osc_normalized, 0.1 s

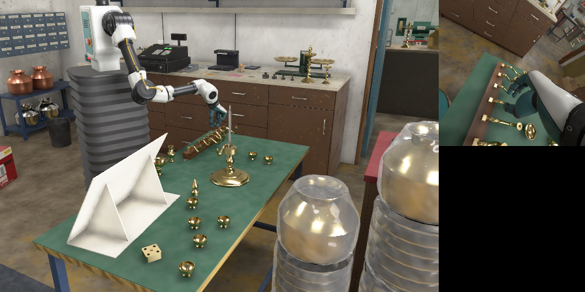R 408 -345 120, -11 9 -99, 93 36 -7, 20, tips 16 29 125, 21 63 125, 4 63 125, -9 38 59, -21 38 54. Base. Camera -568 -1946 740, 50 79 -37, 84 -53 -1

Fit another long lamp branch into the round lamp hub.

[-0.030, 0.040, -0.048, 0.006, -0.009, 0.063, 0.58, 0.000, 0.000, 0.000, 0.000, 0.000, 0.000, 0.000, 0.000, 0.000, 0.000, 0.000, 0.000, 0.000, 0.000, 0.000, 0.000, 0.000, 0.000]
